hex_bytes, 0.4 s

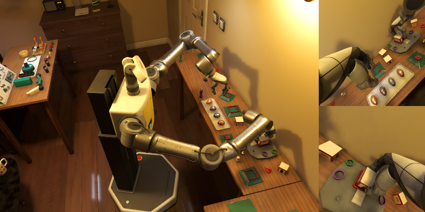R 515 1151 929, 1 100 -1, 98 -1 21, 53, tips 13 16 134, 26 85 135, 7 85 136, -12 47 60. L 296 1004 1173, 0 100 0, -100 0 3, 40, tips 14 -23 134, 25 -79 135, 7 -79 135, -12 -79 131. Base. Camera 1995, -5 68 73, 100 8 0

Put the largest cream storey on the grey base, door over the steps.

802801899800800800A238008008008008008008008008008008008008008008008008008009E4800800800800800800800800800800800800800800800
